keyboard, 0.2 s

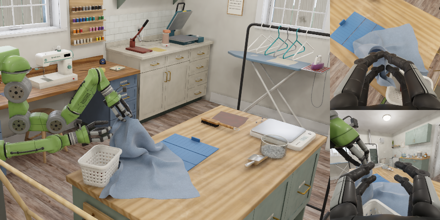R -236 748 1655, 92 -19 33, 35 3 -94, 45, tips 18 -30 146, 18 30 147, -18 30 147, -18 -30 147. L -157 737 1785, 61 79 -5, -8 0 -100, 0, tips 18 2 147, 18 -8 149, -18 -7 147, -18 9 147. Camera 1924, 2 36 93, 100 -5 0

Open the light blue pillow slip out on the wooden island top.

R> a4 f3 w6 q2 L> d1
